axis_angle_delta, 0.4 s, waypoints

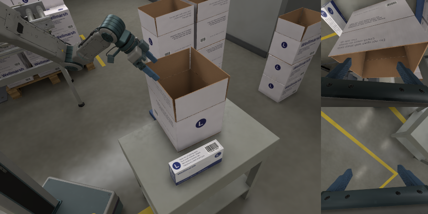R 724 -239 356, 0 0 -100, 0 100 0, 110. L 560 425 375, 54 19 -82, -33 94 0, 110. Camera 797 -204 821, -25 67 -70, 96 25 -11

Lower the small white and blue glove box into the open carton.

right position: 0.0 0.0 0.0; rotation: 0.39 -0.88 -0.28 0.1
left position: 1.4 0.3 -2.4; rotation: -0.17 0.71 -0.69 0.2; gripper: 3.6
